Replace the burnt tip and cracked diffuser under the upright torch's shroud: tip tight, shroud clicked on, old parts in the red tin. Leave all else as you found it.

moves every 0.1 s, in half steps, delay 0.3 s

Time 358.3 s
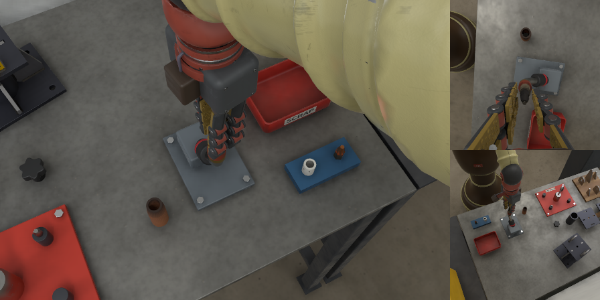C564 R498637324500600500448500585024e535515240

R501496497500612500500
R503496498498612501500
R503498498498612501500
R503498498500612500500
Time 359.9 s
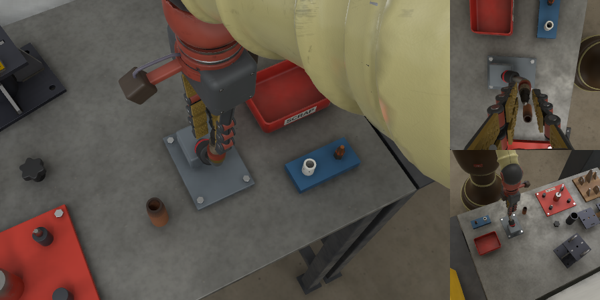C564 R498637324500600500544500410024e535515240

R503496498501572502500
R503496498501530502500
hold
hold
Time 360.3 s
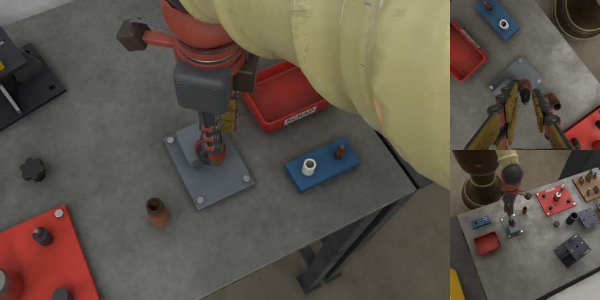C564 R498637324501600500470500405024e535515240

R501496497500500500484
hold
hold
hold
hold
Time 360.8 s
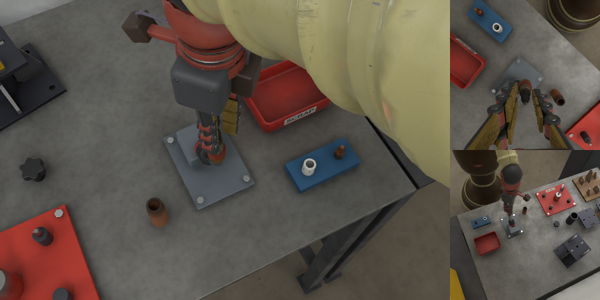C564 R498637324500600500464500407024e535515240

hold
hold
hold
R503496498500494500500
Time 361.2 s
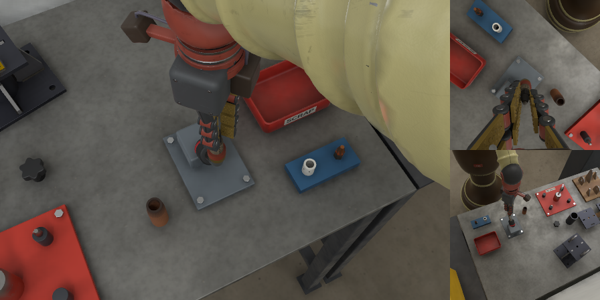C564 R498637324500600500464500407013e535515240

R503496498500458500500
R503496498500418500500
R502496499502394499500
R502496499503388501500
